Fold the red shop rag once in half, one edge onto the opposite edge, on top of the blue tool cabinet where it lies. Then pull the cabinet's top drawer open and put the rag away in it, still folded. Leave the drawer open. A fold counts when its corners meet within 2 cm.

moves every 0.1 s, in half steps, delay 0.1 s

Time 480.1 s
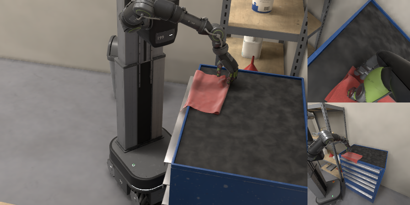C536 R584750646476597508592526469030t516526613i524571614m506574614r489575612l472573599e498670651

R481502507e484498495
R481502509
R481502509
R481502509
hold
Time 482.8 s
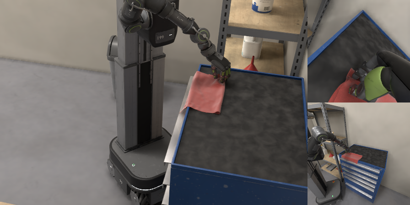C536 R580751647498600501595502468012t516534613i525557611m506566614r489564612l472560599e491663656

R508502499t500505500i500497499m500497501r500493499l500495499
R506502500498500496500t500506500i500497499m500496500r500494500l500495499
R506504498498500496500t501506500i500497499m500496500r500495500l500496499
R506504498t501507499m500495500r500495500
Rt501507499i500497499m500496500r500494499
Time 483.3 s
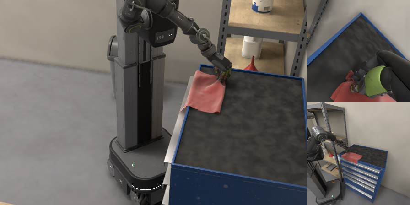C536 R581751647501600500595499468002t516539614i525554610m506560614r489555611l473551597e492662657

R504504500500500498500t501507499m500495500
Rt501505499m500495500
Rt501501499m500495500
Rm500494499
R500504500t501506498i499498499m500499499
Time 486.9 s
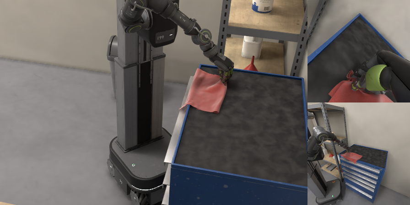C536 R584751646502600500595498468003t516541614i526559612m506561614r489559611l472560599e494663657

Rt500492500r500506500l501508500
Rt500497500i499503501m500502500r500504500
hold
hold
hold
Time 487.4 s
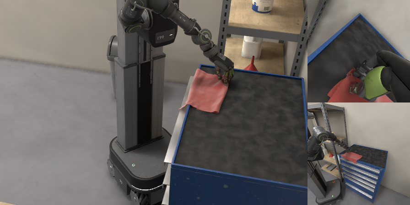C536 R584751646502600500595498468015t516535614i525566613m506566614r489566612l473565599e494663657

Rl499503500
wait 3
R498500502
R498498502
R498496502
R498494502
R498492502
R500492502
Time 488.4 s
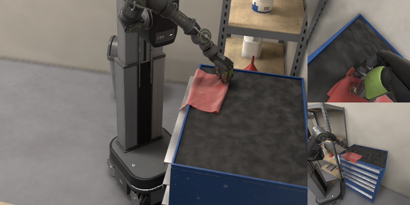C536 R583751646502600500595498468015t516535614i525566613m506566614r489566612l473565599e493662657

R500492502
hold
hold
hold
R504502502t500505500i500499500m500496500r500495500l500496500
R506506500t500506500i500498500m500495500r500494500l500494500
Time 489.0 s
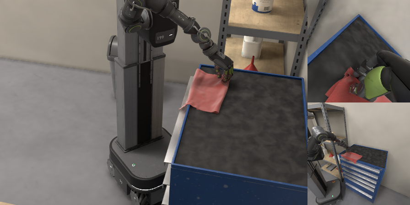C536 R583749646502600500595498468015t516535614i525566613m506566614r489566612l473565599e492662657

R508506501t500506500m500495500r500494500
R508502499t500506500i500496500m500494500r500493500l500496500
Rt500506499i500496499m500494500r500494500l500497500
R504498500i500496499m500494500r500493500l500496500
Rt500506498i500499500m500494499r500493499l500496499
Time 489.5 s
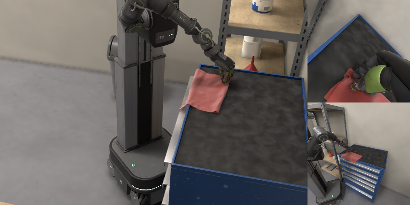C536 R584750646502600500595498468000t516543614i525561612m506558615r489557612l472558599e494663656

Rm500494499l500496499
R502500502i500499500m500494499
Ri500497499
Ri500496499
Rt500499500m499496498
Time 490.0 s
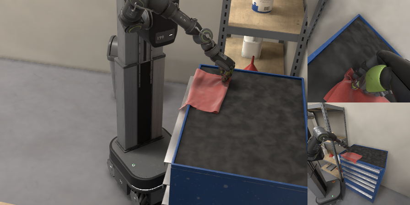C536 R585750646502600500595498468000t516543613i525558612m507554616r489551611l473550597e494663656

hold
R502494500i500498499
R502488500i500497499
R504482500
R504480500i500500501
R504484502i500499500
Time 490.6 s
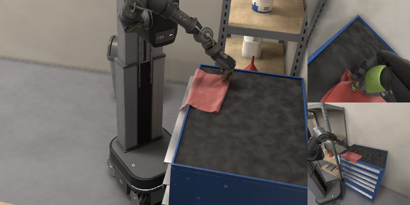C536 R585748645502600500595498468000t516541613i525556611m506552614r489551611l473551597e493664655

R502490502i500498499
Ri500496499m501500500
Rt500503499i501500500m500499500
Rt501508498i500499500m500498499
R498500500t501510497i499498499m500501499r500502500l499505501
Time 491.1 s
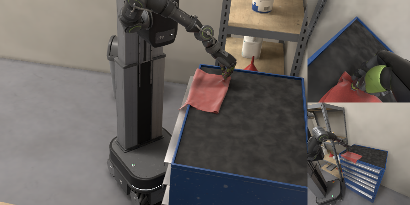C536 R586746646502600500595498468000t516543613i525554611m507552615r489551611l473551597e492664655

R487496487500502502500t500502499i500504501m500506500r500507501l499508502
R474492472t500487501i501514503m501515501r500518502l498516502
R467488462500502502500t500478501i502519503m500522500r500526501l499524501e456518475
R465490457500500502500t500481501i500520502m500520500r500523499l499519500e454522473
R467494454t500486500i499513501l500513499
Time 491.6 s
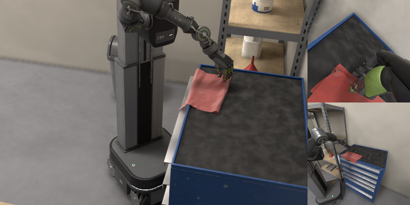C536 R580745639501600500594499467027t516529614i526571614m507572615r489572612l472572599e485666651

R469498450r500507499l501507499
R471502450l501505499
R473504450m500501500
R475506452
R479510458
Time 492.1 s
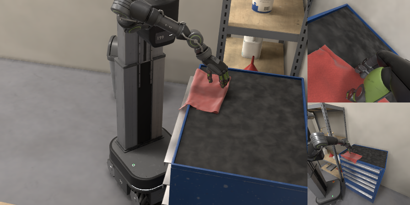C536 R573745626501600500594499467040t516522614i525578614m507578615r489578611l472579598e477672647

R486518471
R493524485
R498526498
R502524502
R502518504
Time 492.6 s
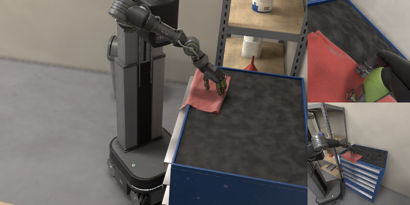C536 R570751622500600500594500467040t516522614i525578614m507578615r489578611l472579598e476674645

hold
hold
hold
R518504499
R536504498
R554504496500498500500m499501500
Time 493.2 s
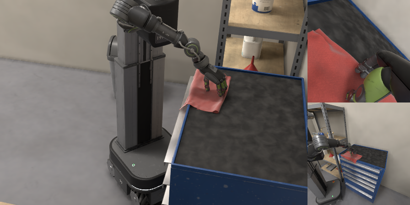C536 R573751622500600500594500467041t516521614i525578614m507578615r489578611l472579598e480675644

R561504494500496500500
R563504492500496500500t501502499
R565504494500496500500
R565504494500494500500
R565504494m500502500e551534491
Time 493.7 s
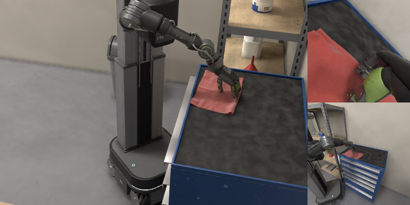C536 R588751620500600500596500471039t516522613i525578614m506577614r489578611l472579598e492679643

R565504494500496498500m501503500
R565504494500496498500
R564502496500496500500
R562502496500496500500t500500501
R564502496500496500500
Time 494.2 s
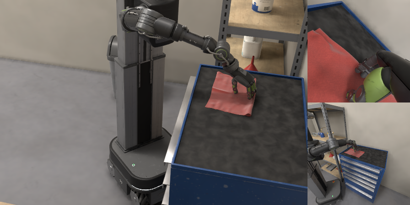C536 R603751618500600500597500474040t516522613i525578614m507578614r489578611l472579598e505688643

R563502494500494500500
R554496498
R540486499m500501501
R514468503498498498500t500501500
R488456505m500499500
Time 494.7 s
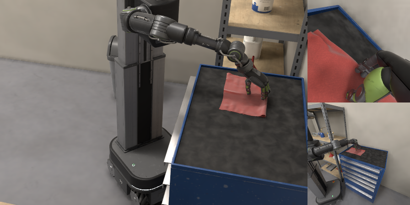C536 R614749617499600500597501477041t516522614i525578614m507580615r489578611l472579598e516694647

R453460511
R427480515
R411492518e407454476
R410496520e409464482
R427498519
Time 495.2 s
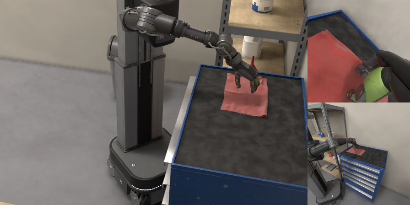C536 R598744620501600499597499477040t516522614i525578614m507579614r489578611l472580598e498683642

R445498516
R469500510
hold
hold
hold
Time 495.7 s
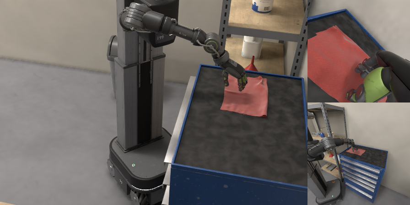C536 R590744622500600500597500477040t516522614i525578614m507579614r489578611l472580598e491680642

hold
R501510508
R501522512
R501532512
R501528508
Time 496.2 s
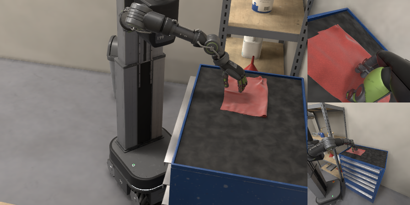C536 R590748623500600500597500477040t516522614i525578614m507579614r489578611l472580598e492681642

R500524504
R496518504
R488512505
R479504507t500499500
R471504508
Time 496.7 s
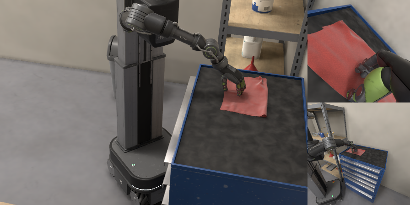C536 R589751624500600500597500477038t516524613i525578614m507579614r489578611l472580598e491681642

R469504508
R467504508t500497500
R467504510
R467504510t500496500
R467504510
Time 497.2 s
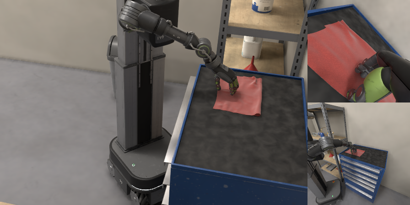C536 R581751626500600500597500477039t516523613i525578614m507579614r489578611l472580598e485678642

R469504508e468500500
R471504508m500499500
R481504507
hold
hold
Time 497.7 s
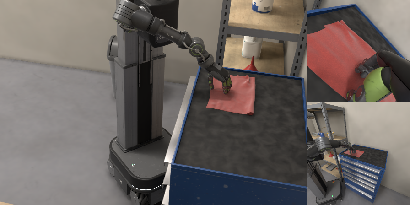C536 R576752627500600500597500477040t516522613i525578614m507578614r489578611l472580598e480677643

hold
R451504513t500498501
R412502522
R418502522m499500501
R461504511
hold
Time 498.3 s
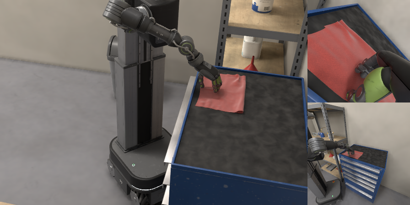C536 R564751630501600499597499477041t516521614i525578614m506578615r489578611l472580598e468676645

Rm500500499
hold
R500494502t501506499i500498500m501498499r500495500l500495501
R504474500t502518496i499493500m500495499r500493500l500493501
R522462496t503528491i499487499m500492499
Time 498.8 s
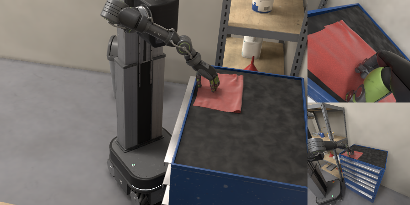C536 R564751630500600500597500477039t516522613i525577614m506577614r489577611l472578598e468676645

R549466487t503530488i499485498m500491498
R575482483t499491502i501503500m500502501r500503500l500503500
R594494478
R592502478i501510501
R561502486
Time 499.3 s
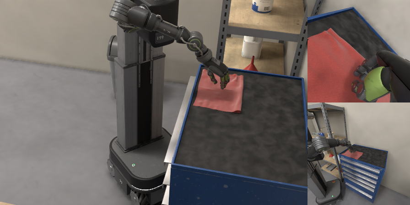C536 R579746626499600500597501477026t517531612i525573614m506574614r489575611l472576599e483677643

R526500496l500501500
hold
hold
hold
hold
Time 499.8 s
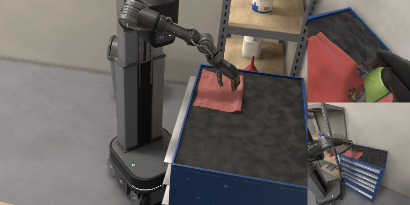C536 R584746624500600500597500477034t516525613i525575614m506575614r489576611l472577599e486677643

R518504499
R532508496
R532520496
R518526497
R508528501
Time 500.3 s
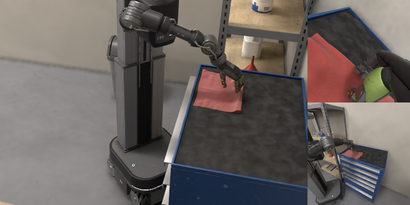C536 R589749623500600500597500477034t516525613i525575614m506575614r489576611l472577599e492680642

R508520501
R522510498
R539506493
R555506490
R563506486
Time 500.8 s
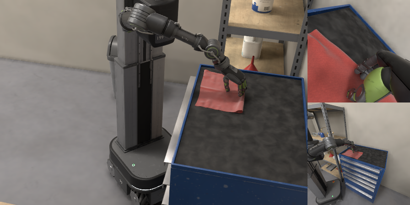C536 R594751622500600500597500477034t516524613i525575614m506574614r489576611l472577599e498683642

R565506486
R565506486t500501501m501502501
R565506486
R565504486t500502501m501503501
R557498490
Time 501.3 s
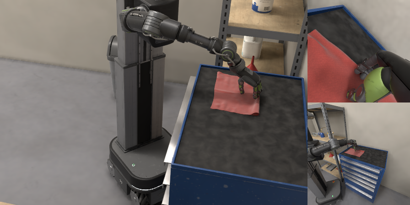C536 R609751618500600500597500477035t516524614i525575614m507574614r489576611l472577599e514692646

R543488493
R514472499t501502499
R484458505t500500499
R445464514m499499499
R418480522e410442468
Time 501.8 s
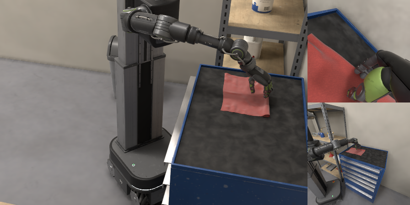C536 R614746617500600500597500477033t516526613i525575614m507577615r489576611l472577599e514690647

R406494526t500499500
R406496526
R422498523
R441498518
R467500512
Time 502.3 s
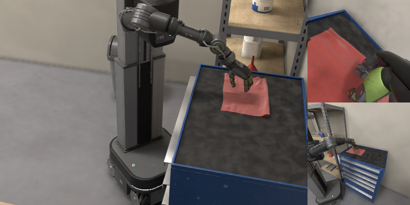C536 R593745623501600499597499477034t516525613i525575614m506575614r489576611l472577599e493679643

hold
hold
hold
hold
R490508503500498500500
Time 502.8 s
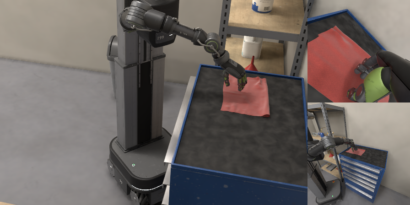C536 R591745623500600500597500477034t516525613i525575614m506575614r489576611l472577599e492679643

R482518503500494500500
R482524503
R488524503500496500500
R496522504
R500522504
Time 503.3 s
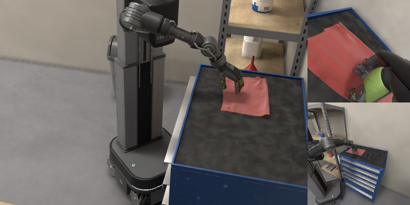C536 R587750623500600500598500480034t516525613i525575614m506575614r489576611l472577599e490680642

hold
R500506502
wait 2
R498504502
R496504504
R494502504
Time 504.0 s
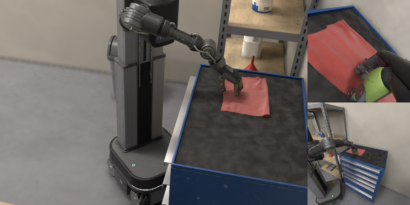C536 R587751624500600500598500480033t516526613i525575614m506575614r489576611l472577599e490681641

R492502503
R492502503t500498501
R492502503t500497501
R492502503
R492502501
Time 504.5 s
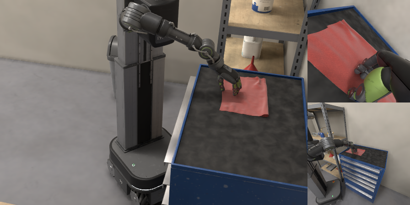C536 R585751624500600500598500480032t516527613i525575614m506576614r489576611l472577599e488680642

R492504501
R492504501t501496500
R492504503
R492504503
R494502504t500496501
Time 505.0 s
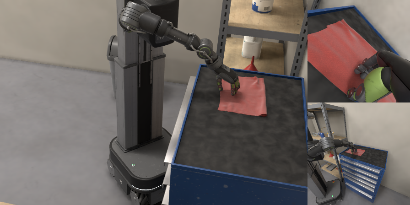C536 R584751624500600500598500480034t517526613i525575614m506575614r489576611l472577599e487679642

R494502502
R496502502
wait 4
Rt499498500
R500496502
R500482502
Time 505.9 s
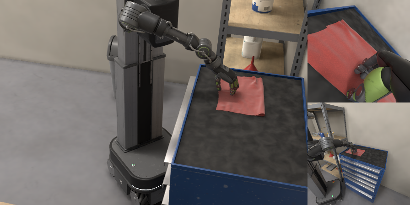C536 R583751624500600500598500480035t517524613i525575614m506575614r489576611l472577599e486679642

R498468502e488498501
R494458502t500501500
R488462505t500502500
R479468507
R471478508
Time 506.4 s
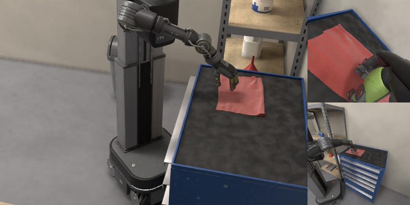C536 R581744625500600500598500480035t516524613i525575614m506575614r489576611l472577599e482677643

R467488508
R473496508
R485500507
hold
hold
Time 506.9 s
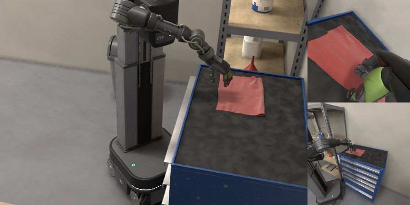C536 R575742626500600500598500480034t516525613i525575614m506575614r489576611l472577599e477676644

hold
hold
hold
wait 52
R512508499t500497500i500504500m500503500r500503500l500503499
R524516498
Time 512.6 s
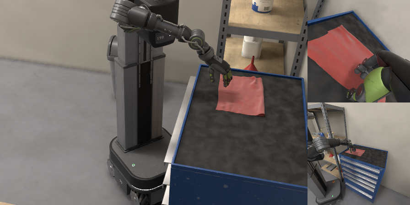C536 R576743626500600500598500480035t516524613i525575614m506576614r489576611l472577599e477677643

R534524496r500503500
R536524497
R526524500
R514524501
R504524502
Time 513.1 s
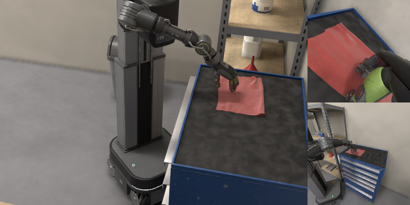C536 R583749625500600500598500480041t516522613i525578614m506578614r489579611l473577598e485679642

R500522502
R500514502
hold
hold
R498502502t500507500i500498500m500496500r500495500l500494501
R496502504
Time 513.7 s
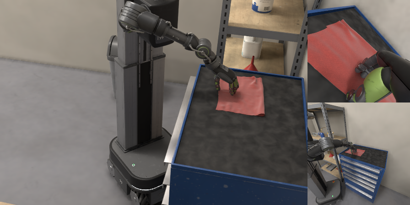C536 R583752625500600500598500480041t516522613i525578614m506578614r489579611l473577598e486679642

R492502503r500495500
R494502504t501507499i500498500m500496500r500495500l500495500
R494504502t501506499m500496500r500495500l500495500
R494504504t501505500r500495500
R494502504i500499500m500496500r500494500l500499500
